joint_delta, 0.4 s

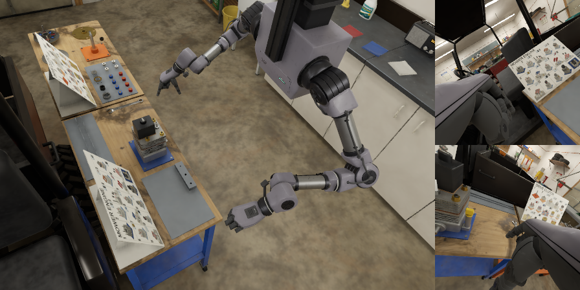R joints -34 47 117 13 -48 57, 349 -442 163, 2 13 -99, 92 -38 -3, 69, tips 15 -11 123, 26 102 126, 5 43 74, -11 40 65, -27 38 59. L joints -25 41 123 23 -36 24, 435 359 246, 32 -14 -94, -94 9 -34, 0, tips 21 -44 80, 20 -47 125, 5 -44 74, -11 -40 66, -27 -37 60. Torso joints 644. Base. Camera 766 691 1256, -35 -51 -78, -88 47 9

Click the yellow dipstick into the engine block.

R459461564380406539499t500500500i500501500m500500500r500500500l500500499 L501498500499499499500t500499500i500500500m500500500r500500500l500500500 B500500500
